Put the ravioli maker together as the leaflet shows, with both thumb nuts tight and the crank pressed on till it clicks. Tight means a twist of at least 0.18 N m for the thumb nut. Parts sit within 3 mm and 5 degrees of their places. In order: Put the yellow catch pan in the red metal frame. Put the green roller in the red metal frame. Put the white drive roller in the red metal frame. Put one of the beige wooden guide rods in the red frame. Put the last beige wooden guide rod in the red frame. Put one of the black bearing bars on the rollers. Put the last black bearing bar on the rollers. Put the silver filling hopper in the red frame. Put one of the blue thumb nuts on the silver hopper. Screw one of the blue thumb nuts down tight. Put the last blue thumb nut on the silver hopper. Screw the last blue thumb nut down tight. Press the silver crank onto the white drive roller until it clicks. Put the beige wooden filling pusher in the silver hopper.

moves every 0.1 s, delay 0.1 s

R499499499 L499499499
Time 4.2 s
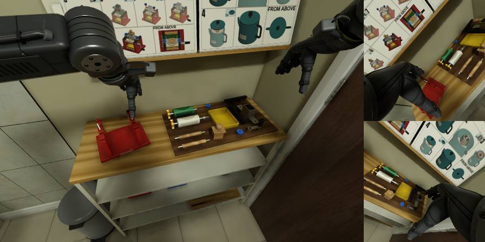C542 R568548345500600500493500600081t513490603i518589604m503589605r489590602l476588586e611509259 L469563341500600500507500400080t513510603i518411604m503410605r489410602l476412586e401522285 E496542

R499497499 L500497499
R499491499e499491501 L500491499e500492501
R500482498e500482501 L500482499e500483501
R500472498e500474501 L499473498e500474500
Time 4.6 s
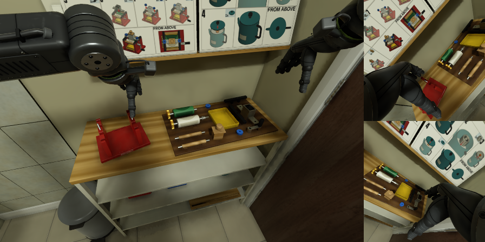C542 R568547345500600500493500600081t513490603i518589604m503589605r489590602l476588586e611510259 L469562341500600500507500400080t513510603i518411604m503410605r489410602l476412586e401523285 E496542

R500466498e499471501 L499467498e500471500
R499467499e498471501 L499467498e501471500
R499470499e498472501 L499470499e501473500
R499474499e499474501 L499474499e501475501
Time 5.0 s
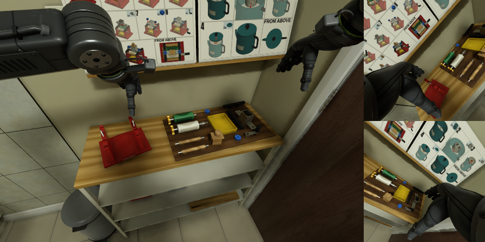C542 R568546345500600500493500600081t513490603i518589604m503589605r489590602l476588586e611510259 L469561341500600500507500400080t513510603i518411604m503410605r489410602l476412586e401523285 E496542

R500475499e500474501 L499475499e500475501
R500477499e501474501 L500477499e500475501
R499483498e501479501 L500483499e500480502
R499491498
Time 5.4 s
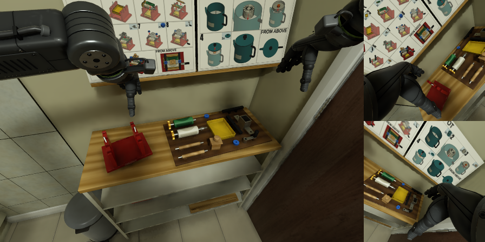C542 R568547345500600500493500600081t513490603i518589604m503589605r489590602l476588586e611510259 L469562341500600500507500400080t513510603i518411604m503410605r489410602l476412586e401523285 E496542

hold
hold
hold
hold
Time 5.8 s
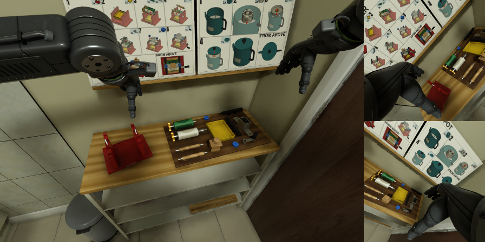C542 R568548345500600500493500600081t513490603i518589604m503589605r489590602l476588586e611509259 L469563341500600500507500400080t513510603i518411604m503410605r489410602l476412586e401523285 E496542

hold
B500500507
B501499520
B502498536
B502497549
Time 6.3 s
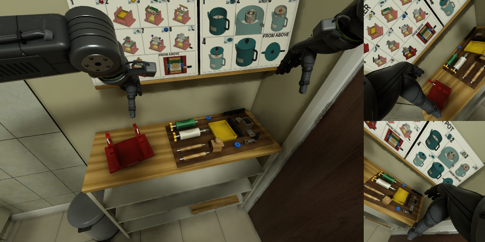C542 R568548345500600500493500600081t513490603i518589604m503589605r489590602l476588586e611509259 L469563341500600500507500400080t513510603i518411604m503410605r489410602l476412586e400522286 E496542

B502496560
B503496568
B503496572
B503496572
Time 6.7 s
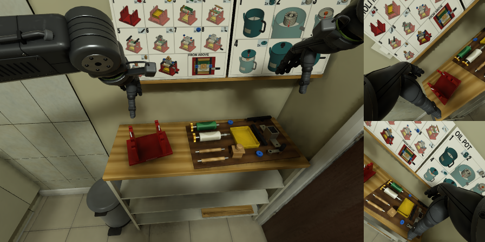C542 R568548345500600500493500600081t513490603i518589604m503589605r489590602l476588586e611509259 L469563341500600500507500400080t513510603i518411604m503410605r489410602l476412586e401522285 E496542

B503496568
B503496562
B502497552
B501498539
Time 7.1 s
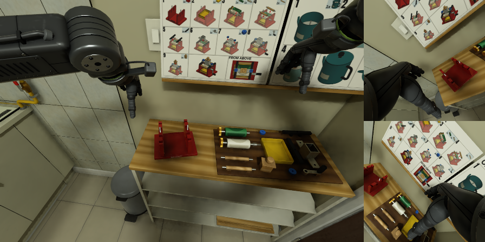C542 R568548345500600500493500600081t513490603i518589604m503589605r489590602l476588586e611509259 L469563341500600500507500400080t513510603i518411604m503410605r489410602l476412586e401522285 E496542

B501499523
hold
hold
hold
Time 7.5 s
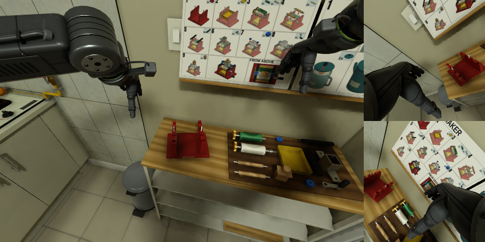C542 R568548345500600500493500600081t513490603i518589604m503589605r489590602l476588586e611509259 L469563341500600500507500400080t513510603i518411604m503410605r489410602l476412586e401522285 E496542

hold
hold
hold
L495502501502505499500t500497501i500504501m500504500r500504500l500503502e493501494
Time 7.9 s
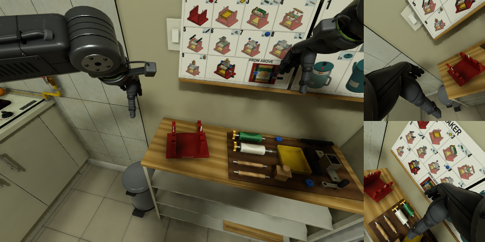C542 R568548345500600500493500600081t513490603i518589604m503589605r489590602l476588586e611509259 L469563341500600500507500400080t513510603i518411604m503410605r489410602l476412586e401522285 E496542

L491506504505510498500t500491501i500509501m500509500r500510500l500507504e486503489
L486513508507515497500t500488501i500512501m500512500r500512500l500509504e477512485
L483519510508519496500t500488500i500512500m500512500r500512500l501510504
L482525511509521495500t500489500i500511500m500512500r500512500l501509503
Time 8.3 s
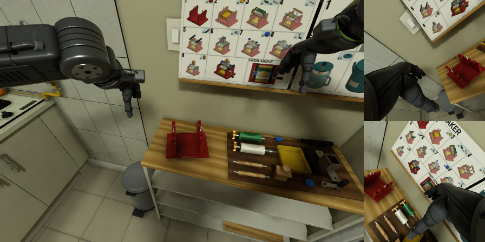C542 R568548345500600500493500600081t513490603i518589604m503589605r489590602l476588586e611509259 L466566343502600505495505400066t513500605i518422606m503421605r489421602l476420590e397524282 E496542

L482528511509521495500t500489500i500511500m500512500r500512500l500510501
L483529511509521495500t500487500i500511500m500512500r500512500l500513500
L483530510509521495500t500489500i500512500m500512500r500512500l500511500
L482530509510521495500t500490500i500506500m500510500r500507500
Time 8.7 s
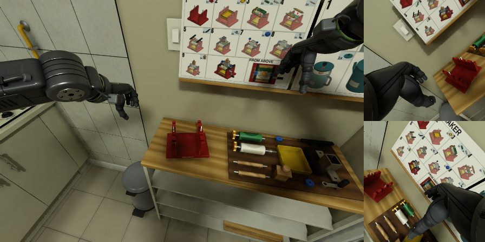C542 R568548345500600500493500600081t513490603i518589604m503589605r489590602l476588586e611509259 L461575348510599513471516406037t513486605i518436606m503436605r490436602l477435592e388534277 E496542

L481531509510521495500t500497500i500506500m500505500r500505500l500505500
L481532509510521495500t500497500m500503500r500503500l500504500
L482533510509521495500t500497499i500503499
L482533510509520495500t501488497i500507498m500504499
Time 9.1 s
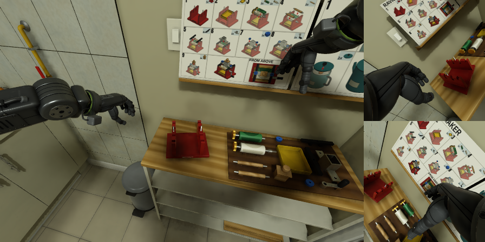C542 R568548345500600500493500600081t513490603i518589604m503589605r489590602l476588586e611509259 L455586351520596520449528418024t513480605i518443606m503443605r490443602l477441592e381544272 E496542

L482533511510520495500t500499500i500501500m500501500
L482533512510520495500t500493498i500504499m500502499
L482533512510519496500t499504501i500497501m500499500
L485531511509516496500
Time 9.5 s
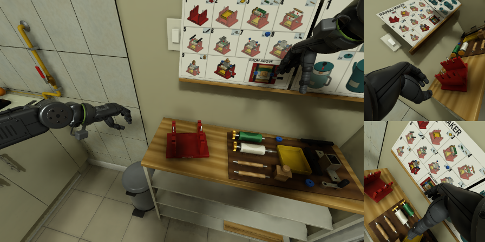C542 R568548345500600500493500600081t513490603i518589604m503589605r489590602l476588586e611509259 L449597356531592524433538436013t513473603i518448604m503446605r490444602l477442592e379554270 E496542

L488527508507513496500
L493518505505508497500
L497509502503504499500
hold
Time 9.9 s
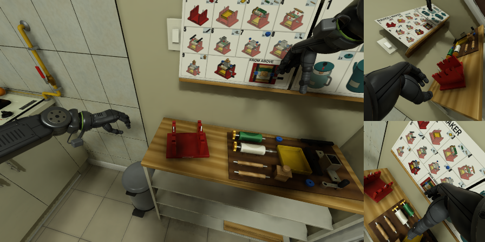C542 R568548345500600500493500600081t513490603i518589604m503589605r489590602l476588586e611509259 L446606358538589526427546449019t512477604i518445605m503445605r490444602l477442592e381566270 E496542

hold
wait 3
L500499498
hold
L500498498
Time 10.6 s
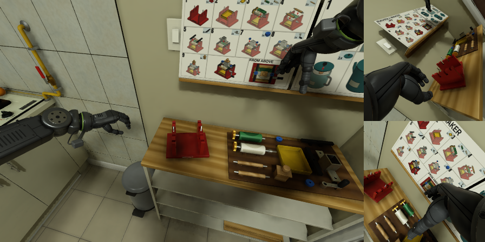C542 R568548345500600500493500600081t513490603i518589604m503589605r489590602l476588586e611509259 L446606359538589526427546450019t512477604i518444605m503445605r490444602l477442592e381566271 E496542

hold
hold
hold
R509510494500496500500
R519520489500492500500
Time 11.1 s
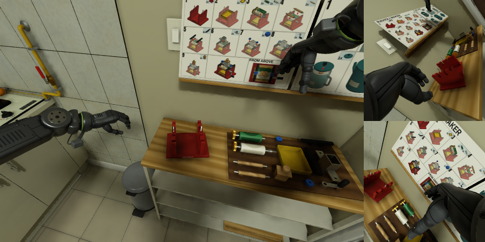C542 R568548345500600500493500600081t513490603i518589604m503589605r489590602l476588586e611509259 L446606359538589526427546450019t512477604i518444605m503445605r490444602l477442592e381566270 E496542

R530532484500487500500
R537540481500485500500
R541545479500483500500
R541546478500482500500
